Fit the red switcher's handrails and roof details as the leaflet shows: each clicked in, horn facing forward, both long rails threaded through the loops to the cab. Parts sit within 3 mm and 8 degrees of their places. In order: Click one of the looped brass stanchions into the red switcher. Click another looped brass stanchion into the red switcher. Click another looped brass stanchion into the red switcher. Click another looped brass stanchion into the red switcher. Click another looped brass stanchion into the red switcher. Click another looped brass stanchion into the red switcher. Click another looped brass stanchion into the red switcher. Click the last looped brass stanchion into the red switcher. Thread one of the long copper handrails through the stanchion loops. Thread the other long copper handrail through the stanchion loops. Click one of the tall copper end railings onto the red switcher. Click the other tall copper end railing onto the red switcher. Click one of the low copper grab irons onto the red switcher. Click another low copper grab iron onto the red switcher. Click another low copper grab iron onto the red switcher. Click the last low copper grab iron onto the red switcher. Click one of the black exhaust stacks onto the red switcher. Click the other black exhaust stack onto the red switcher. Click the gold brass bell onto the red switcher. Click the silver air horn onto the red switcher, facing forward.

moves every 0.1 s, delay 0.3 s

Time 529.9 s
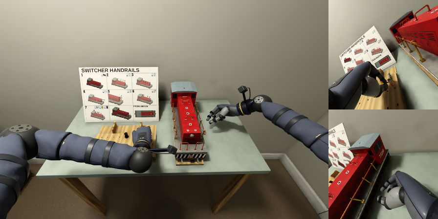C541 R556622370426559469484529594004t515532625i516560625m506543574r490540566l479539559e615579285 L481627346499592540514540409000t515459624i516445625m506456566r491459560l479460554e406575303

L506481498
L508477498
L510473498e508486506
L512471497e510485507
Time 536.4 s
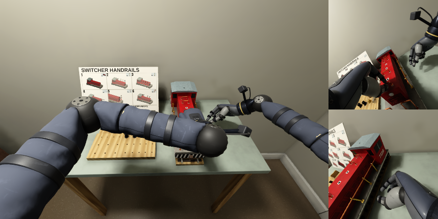C541 R556622370426559469484529594004t515532625i516560625m506543574r490540566l479539559e615579285 L526600339501593537511536408000t515462625i516443625m506456566r490458559l478459553e449561314

Li500499500m500501504r500500502l500500503
Lr500500502
L500498498501499500500m500500502r500500502l500500502
L500496497502497500500m500500502r500500502
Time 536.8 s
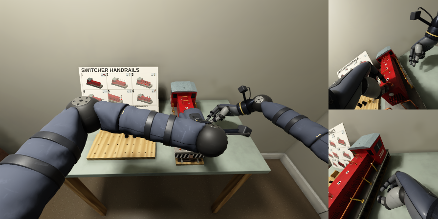C541 R556622370426559469484529594004t515532625i516560625m506543574r490540566l479539559e615579285 L526600339501593537511536408000t515465625i516442625m506458570r490458561l478460556e449561314

L500495497502497501500m500499502r500500502
L500496498502497501500
L500498499m500499501r500501501l501501501
L500499500501499500500r500501501
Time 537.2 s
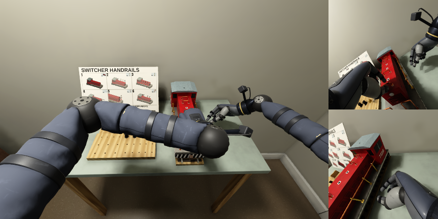C541 R556622370426559469484529594004t515532625i516560625m506543574r490540566l479539559e615579285 L526598338500592539513538409000t515465625i516442625m506458573r490458563l478460558e450560314

hold
Lt500494500i500505500r500501501
hold
Lt500494500i500505500r500500501
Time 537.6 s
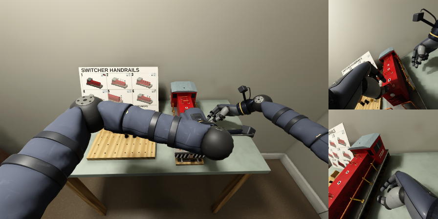C541 R556622370426559469484529594004t515532625i516560625m506543574r490540566l479539559e615579285 L526597338499592540515540410001t515465625i516442625m506457574r490459565l478461559e452560314

Lt500497499
Lt501493498i501506498m500500499r500500499l500500499
Lt501493498i501507498m500500497r500500497l500500497
L500501500i501506498
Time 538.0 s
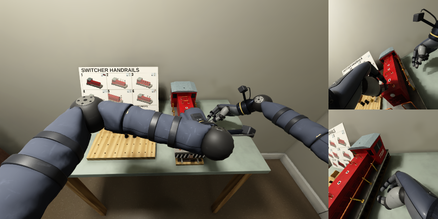C541 R556622370426559469484529594004t515532625i516560625m506543574r490540566l479539559e615579285 L526598338498592540515540410000t515459625i516446626m506457574r490460566l479461559e452560314

L500502500m500500497r500500497l501499498
L500502500i501506498m500500497r500500497l501499498
L499502500m500500497l500499498
L499503500m500500497r500499498l500500498
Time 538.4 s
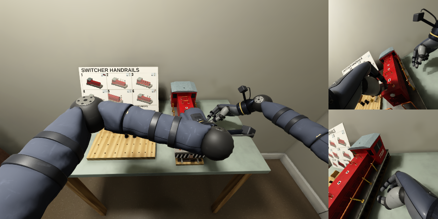C541 R556622370426559469484529594004t515532625i516560625m506543574r490540566l479539559e615579285 L526598338498592540515540410000t515458625i516447626m506457570r490460562l479460556e452560314

L500503500m500499498r500499498
L500503501
L500503501r500499499
L500504501
